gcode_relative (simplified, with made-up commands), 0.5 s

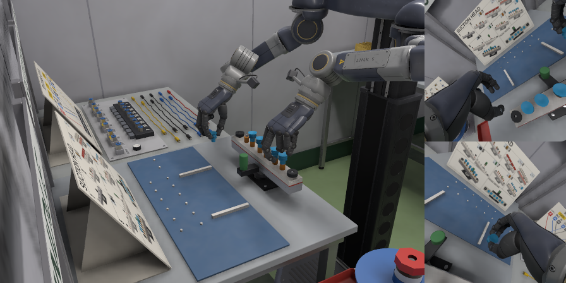R 493 -111 126, 1 0 -100, 100 -1 1, 15, tips 15 32 124, 24 61 125, 6 62 125, -10 43 56, -22 42 51. L 427 144 157, -1 -1 -100, -100 1 1, 38, tips 15 -20 124, 24 -73 125, 6 -73 125, -10 -41 63, -21 -39 58. Base. Camera 946 848 625, -38 -81 -45, -90 44 -3

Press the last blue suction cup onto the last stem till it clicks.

T1 G91 G1 X-94.5 Y8.9 Z11.4 A0.0 B0.0 C0.0 S0.2
T2 G91 G1 X57.8 Y60.6 Z-17.5
T2 M100 (ring) 0.0 0.0 1.1
T2 M100 (little) -0.3 0.0 1.0
